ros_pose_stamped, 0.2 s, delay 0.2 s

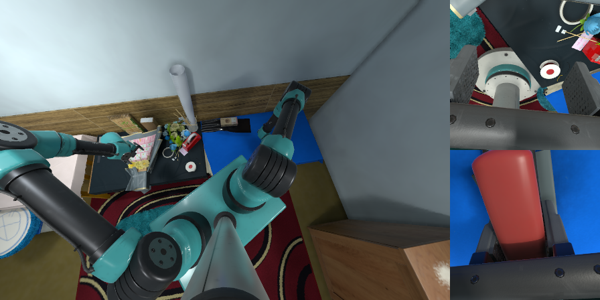R 167 -543 23, 0 0 -100, -90 44 0, 36. L 593 216 299, 1 0 -100, 35 -94 0, 94. Camera 14 -34 1165, 29 -22 -93, -61 -79 0
right_pose: {position: {x: 0.1666, y: -0.5434, z: 0.0231}, orientation: {x: 0.531, y: -0.847, z: 0.000, w: 0.000}}
right_gripper: {position: 0.0355}
left_pose: {position: {x: 0.5928, y: 0.2157, z: 0.2993}, orientation: {x: 0.984, y: 0.176, z: 0.004, w: 0.002}}
left_gripper: {position: 0.0940}

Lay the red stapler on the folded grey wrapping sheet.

right_pose: {position: {x: 0.1660, y: -0.5430, z: 0.0223}, orientation: {x: 0.531, y: -0.848, z: 0.000, w: 0.000}}
right_gripper: {position: 0.0625}
left_pose: {position: {x: 0.5929, y: 0.2158, z: 0.2993}, orientation: {x: 0.984, y: 0.176, z: 0.004, w: 0.002}}
